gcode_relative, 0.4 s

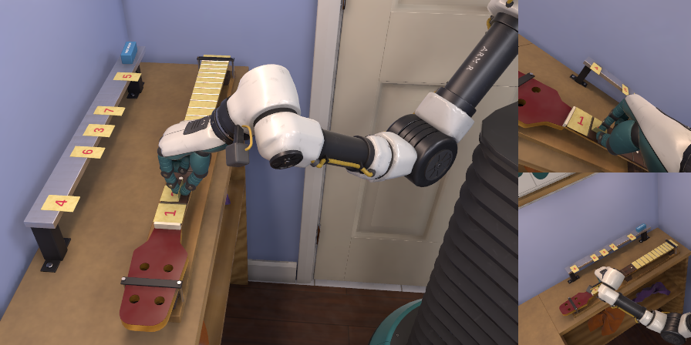R 613 -300 61, 14 -11 -98, 76 -63 18, 0, tips 15 40 124, 17 52 125, 7 44 68, -10 41 61, -22 40 55. Base. Camera 800 279 617, -37 -65 -66, -87 50 0

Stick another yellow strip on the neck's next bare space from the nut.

G91 G1 X0.5 Y-1.0 Z11.2 A-7.7 B-11.6 C0.8 S0.0
